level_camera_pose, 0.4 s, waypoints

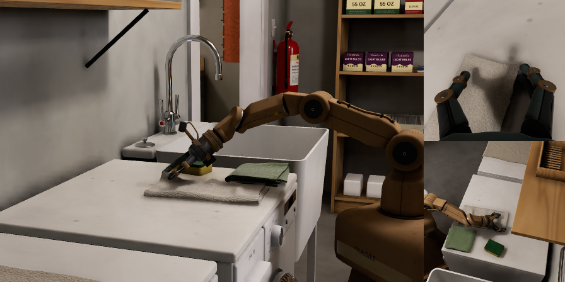R -108 383 1426, -78 58 -25, -16 20 97, 80, tips 0 -48 122, 10 47 123, -10 46 123. Camera 415, 0 20 98, 100 1 0
R473596607422558475484520597080t500500500i500500500m500500500

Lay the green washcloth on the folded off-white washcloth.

R474590611422557475484520597081t500499500
